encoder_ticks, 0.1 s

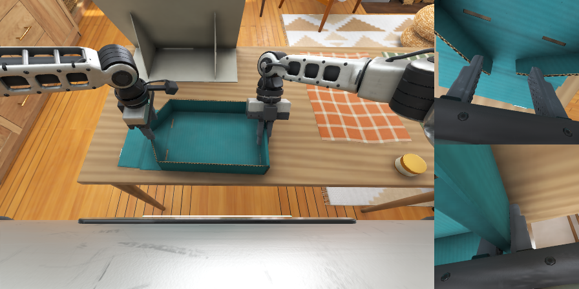R joints 66 24 -96 68 -78 93 -134, 366 -136 29, -60 2 -80, -3 -100 0, 9. L joints 75 47 -101 108 72 -73 -23, 394 187 66, 2 1 -100, -100 -4 -2, 56. Torso joints 451. Base. Head 0 63. Camera 98 0 524, 46 0 -89, 0 -100 0
2798,2321,955,2825,1161,3105,520,9,2898,2578,903,3273,2867,1218,1786,56,451,0,0,2048,2048,2765

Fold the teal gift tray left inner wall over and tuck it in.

2779,2285,949,2748,1177,3127,483,7,2883,2570,896,3256,2868,1230,1778,57,449,0,0,2048,2049,2765
